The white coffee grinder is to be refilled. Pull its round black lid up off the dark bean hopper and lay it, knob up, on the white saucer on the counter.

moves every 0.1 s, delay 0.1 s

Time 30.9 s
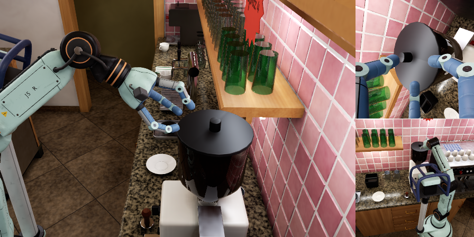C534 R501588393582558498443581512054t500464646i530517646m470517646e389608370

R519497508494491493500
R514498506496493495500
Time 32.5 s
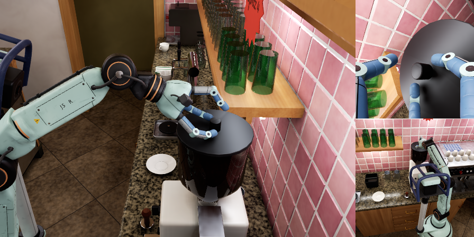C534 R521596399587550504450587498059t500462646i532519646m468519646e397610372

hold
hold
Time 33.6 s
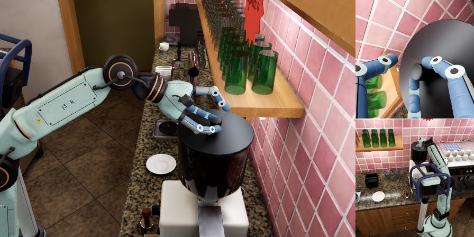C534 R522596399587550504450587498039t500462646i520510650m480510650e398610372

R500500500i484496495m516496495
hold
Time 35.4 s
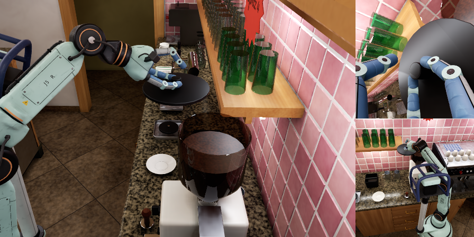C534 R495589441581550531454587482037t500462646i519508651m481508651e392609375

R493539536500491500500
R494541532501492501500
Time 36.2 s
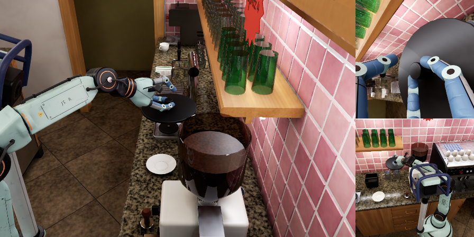C534 R490623468572550548459586472037t500462646i519508651m481508651e390609373

R494547526500491500500
R494546526501492500500
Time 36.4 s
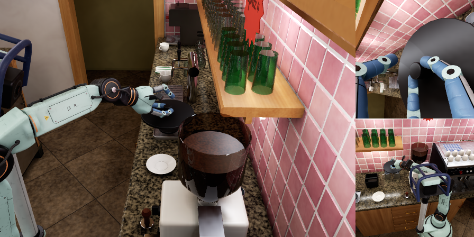C534 R489633474568550553461586469037t500462646i519508651m481508651e391609375

R494546526501492500500
R493546526500492500500
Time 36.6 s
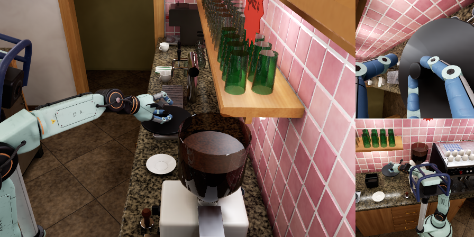C534 R488643480565550557463587467037t500462646i519508651m481508651e392609377

R493546526500492501500
R493546526500491501500
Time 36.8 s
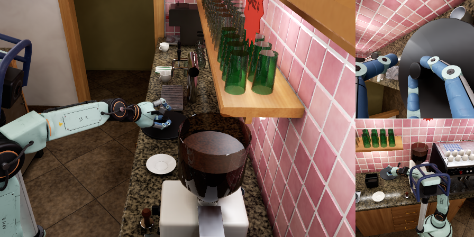C534 R486656487561550562465587464037t500462646i519508651m481508651e396611382

R493547526500491500500
R494546525500492499500
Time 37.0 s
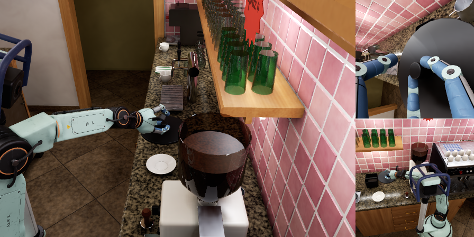C534 R485664492557551565466586462037t500462646i519508651m481508651e398611385

R493547526500492500500
R492547526500492500500
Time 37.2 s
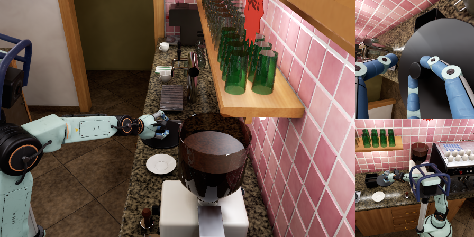C534 R484674497554550568469586460037t500462646i519508651m481508651e401613389

R492546525501493500500
R492546524501493500500
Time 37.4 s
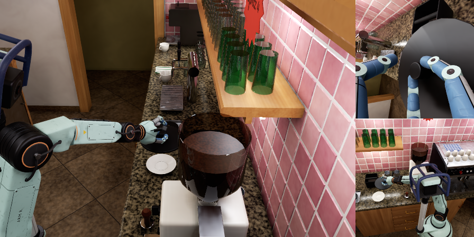C534 R482684503550550571472586458037t500462646i519508651m481508651e405616395

R492541522500494500500
R493535519500494500500
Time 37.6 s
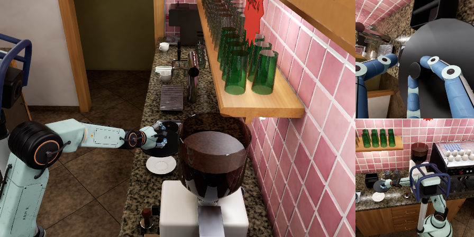C534 R481694509546550573474587457037t500462646i519508651m481508651e409619401

R495527515500495500500
R496520510
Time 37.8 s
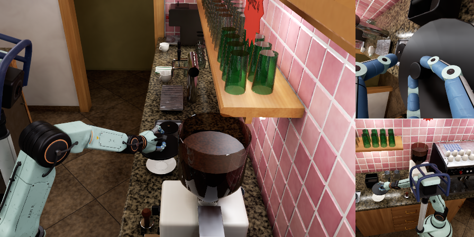C534 R479702513543550575476586456037t500462646i519508651m481508651e412623406

R498510504500499500500
hold
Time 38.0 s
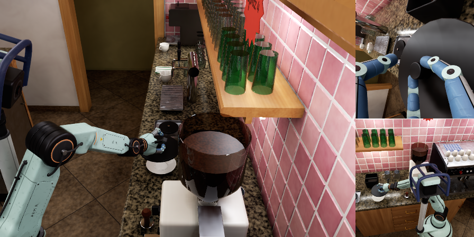C534 R478706516541550576477586455037t500462646i519508651m481508651e414625409

R500499499
hold
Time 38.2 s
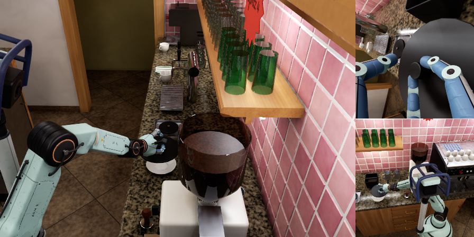C534 R478707516541550576477586455037t500462646i519508651m481508651e414625409

R500501501
R501509504501499500500
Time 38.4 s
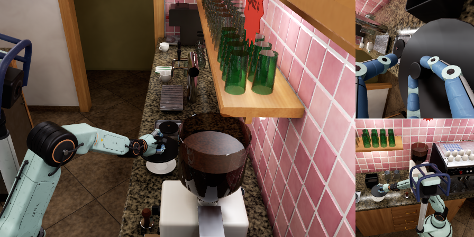C534 R478707516541550576477586455037t500462646i519508651m481508651e414625409

R501518508501498500500
R502527512500498501500
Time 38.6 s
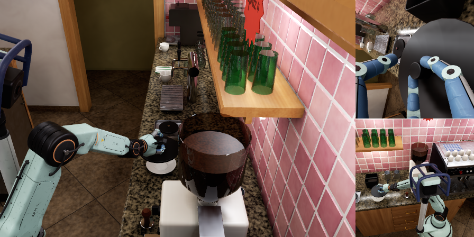C534 R478709517540550577477587456037t500462646i519508651m481508651e415626410

R502533514500497501500
R502537512500497500500
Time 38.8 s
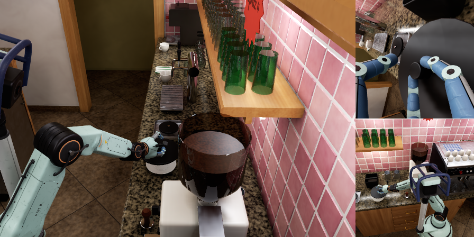C534 R479714519539550577477586455037t500462646i519508651m481508651e417629414

R502536509501497500500
R501531505501498500500
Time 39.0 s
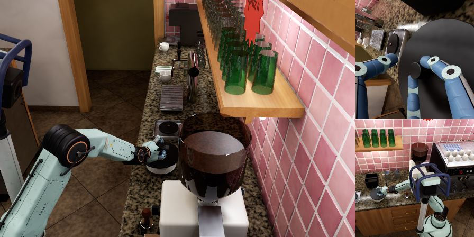C534 R479724523536550578478586455037t500462646i519508651m481508651e422637420

R500525502500498500500
R500518500
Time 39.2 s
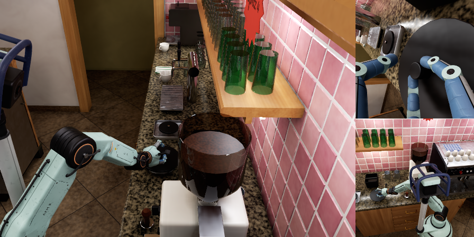C534 R479730524535550579479587455037t500462646i519508651m481508651e423638421

R500513500
R500509500
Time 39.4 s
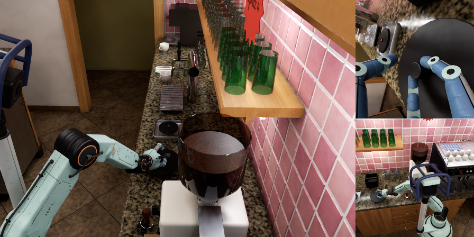C534 R479734524534550579479586454037t500462646i519508651m481508651e425642423

R500507500
hold
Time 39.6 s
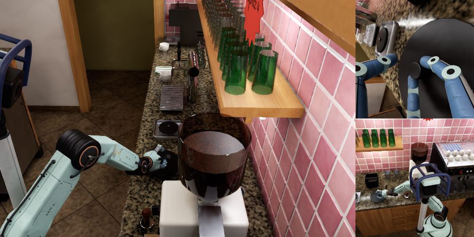C534 R479736524534550579479587454037t500462646i519508651m481508651e425643424

hold
R500501500
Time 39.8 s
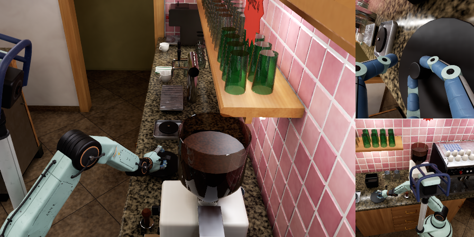C534 R479737524534550579479587454036t500462646i519507651m480507651e425643424

hold
Ri489498496m511498496
Ri496500499m504500499
Rt500499500i501501500m499501500
Rt500496500i503502500m497502500
Rt500494500i504504499m496504499
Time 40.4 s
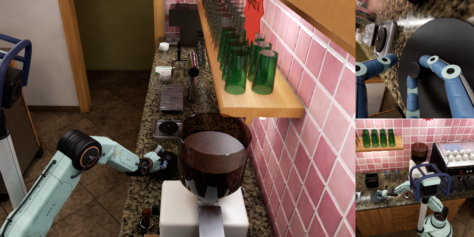C534 R479737524534550579479587454038t500462646i520506651m479507651e425643424

Rt500485501i519515496m481515496
Rt500490500i517514496m484513496
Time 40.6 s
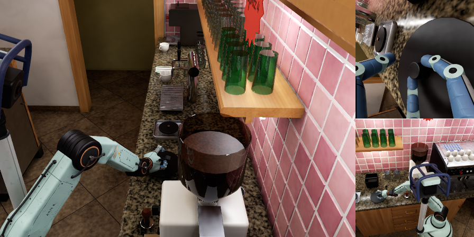C534 R479737524534550579479587454044t500458646i522509650m477509650e425643424

Rt500496500i512510497m489509497
R500499500t500505500i503504499m497503499
